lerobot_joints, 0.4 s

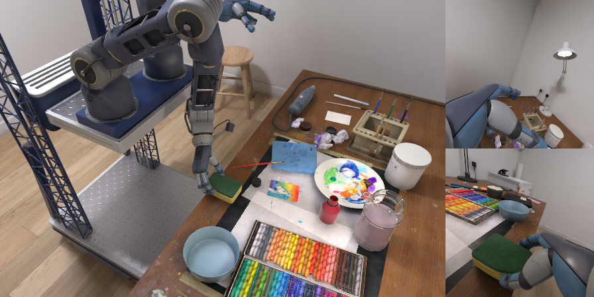R joints -4 55 16 138 65 -64 53, 578 -146 27, 52 1 -85, 1 -100 0, 51, tips 13 8 104, 20 71 105, 5 72 105, -9 35 51. L joints -17 -9 14 146 82 -61 32, 583 100 418, 93 -9 -34, -11 -99 -4, 81, tips 13 11 103, 20 -89 104, 5 -89 105, -9 -34 55. Torso joints 525. Camera 914 -693 734, -37 65 -67, 87 49 -1
{"right_j1.pos": -3.9, "right_j2.pos": 54.6, "right_j3.pos": 15.8, "right_j4.pos": 138.4, "right_j5.pos": 65.1, "right_j6.pos": -63.6, "right_j7.pos": 53.1, "right_grip.pos": 64, "right_thumb_x.pos": 12.7, "right_thumb_y.pos": 7.7, "right_thumb_z.pos": 104.5, "right_index_x.pos": 19.9, "right_index_y.pos": 71.5, "right_index_z.pos": 105.4, "right_middle_x.pos": 5.3, "right_middle_y.pos": 71.8, "right_middle_z.pos": 105.1, "right_ring_x.pos": -8.8, "right_ring_y.pos": 34.9, "right_ring_z.pos": 51.3, "left_j1.pos": -17.3, "left_j2.pos": -9.1, "left_j3.pos": 14.3, "left_j4.pos": 145.9, "left_j5.pos": 82.5, "left_j6.pos": -60.7, "left_j7.pos": 31.8, "left_grip.pos": 100, "left_thumb_x.pos": 12.6, "left_thumb_y.pos": 10.6, "left_thumb_z.pos": 103.2, "left_index_x.pos": 19.9, "left_index_y.pos": -88.9, "left_index_z.pos": 104.3, "left_middle_x.pos": 5.3, "left_middle_y.pos": -89.4, "left_middle_z.pos": 105.3, "left_ring_x.pos": -8.6, "left_ring_y.pos": -33.7, "left_ring_z.pos": 55.4, "t1.pos": 525.4}

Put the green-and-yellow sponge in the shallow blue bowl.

{"right_j1.pos": 1.4, "right_j2.pos": 44.0, "right_j3.pos": 13.6, "right_j4.pos": 138.4, "right_j5.pos": 67.6, "right_j6.pos": -54.7, "right_j7.pos": 39.3, "right_grip.pos": 46, "right_thumb_x.pos": 12.8, "right_thumb_y.pos": 11.3, "right_thumb_z.pos": 104.4, "right_index_x.pos": 19.8, "right_index_y.pos": 69.9, "right_index_z.pos": 105.4, "right_middle_x.pos": 5.2, "right_middle_y.pos": 69.7, "right_middle_z.pos": 104.9, "right_ring_x.pos": -8.8, "right_ring_y.pos": 34.7, "right_ring_z.pos": 51.5, "left_j1.pos": -17.3, "left_j2.pos": -9.1, "left_j3.pos": 14.3, "left_j4.pos": 145.9, "left_j5.pos": 82.5, "left_j6.pos": -60.6, "left_j7.pos": 31.8, "left_grip.pos": 100, "left_thumb_x.pos": 12.6, "left_thumb_y.pos": 10.3, "left_thumb_z.pos": 103.3, "left_index_x.pos": 19.9, "left_index_y.pos": -88.9, "left_index_z.pos": 104.3, "left_middle_x.pos": 5.4, "left_middle_y.pos": -89.5, "left_middle_z.pos": 105.3, "left_ring_x.pos": -8.6, "left_ring_y.pos": -33.8, "left_ring_z.pos": 55.3, "t1.pos": 525.4}
